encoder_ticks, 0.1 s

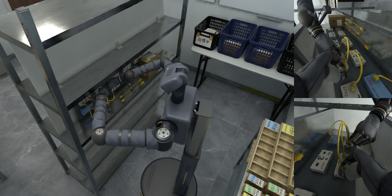R joints 78 62 -85 111 35 -29 -11, 640 -225 191, 81 -21 -55, 31 95 9, 2, tips 15 34 124, 16 57 126, 7 45 63, -10 43 56, -22 42 51. L joints 89 19 -95 86 71 -23 -46, 640 -108 199, 79 -23 -57, 29 96 0, 3, tips 15 -33 124, 16 -59 126, 7 -44 65, -10 -42 58, -22 -41 53. Torso joints 755. Base. Camera -26 844 1266, 21 -68 -70, -95 -30 1
2932,2752,1077,3306,2450,1716,1919,2,15,34,124,16,57,126,7,45,63,-10,43,56,-22,42,51,3060,2261,968,3027,2854,1783,1520,3,15,-33,124,16,-59,126,7,-44,65,-10,-42,58,-22,-41,53,755,0,0,2048

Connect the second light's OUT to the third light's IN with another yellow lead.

2927,2752,1083,3314,2438,1708,1928,0,18,66,109,23,24,108,7,45,62,-10,43,55,-21,41,51,3060,2262,968,3029,2852,1783,1522,0,16,-39,123,17,-53,124,7,-45,65,-10,-42,58,-21,-41,53,755,0,0,2048
